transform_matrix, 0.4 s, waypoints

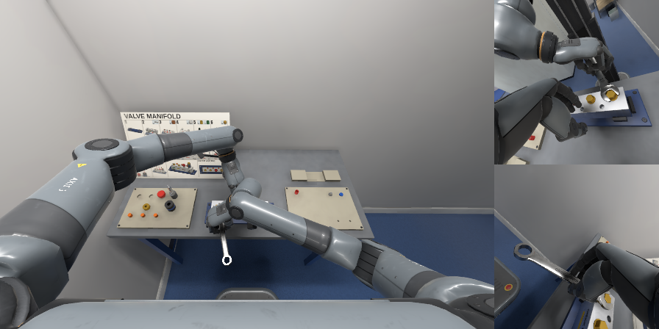R 360 94 75, -4 -1 -100, -17 99 0, 15, tips 16 30 124, 25 61 124, 6 62 124, -14 43 56. L 506 58 108, 0 0 -100, 88 47 0, 32, tips 17 -23 123, 26 -71 125, 6 -71 124, -13 -40 67. Base. Head 0 52. Camera 126 -1 752, 62 0 -78, 0 -100 0
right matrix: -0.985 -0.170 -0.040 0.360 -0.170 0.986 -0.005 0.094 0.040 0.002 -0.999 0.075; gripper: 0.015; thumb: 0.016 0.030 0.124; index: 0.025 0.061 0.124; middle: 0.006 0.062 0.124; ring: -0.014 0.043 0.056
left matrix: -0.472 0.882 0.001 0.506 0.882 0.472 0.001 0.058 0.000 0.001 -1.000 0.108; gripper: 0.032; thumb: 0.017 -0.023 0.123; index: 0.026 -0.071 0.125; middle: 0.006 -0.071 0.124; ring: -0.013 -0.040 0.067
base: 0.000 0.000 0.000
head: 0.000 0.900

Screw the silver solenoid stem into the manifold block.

right matrix: -0.966 -0.254 -0.041 0.361 -0.254 0.967 -0.001 0.088 0.040 0.009 -0.999 0.076; gripper: 0.000; thumb: 0.018 0.050 0.118; index: 0.025 0.055 0.122; middle: 0.006 0.054 0.121
left matrix: -0.472 0.882 0.001 0.506 0.882 0.472 0.000 0.058 -0.001 0.001 -1.000 0.108; gripper: 0.033
base: 0.000 0.000 0.001
head: 0.002 0.900
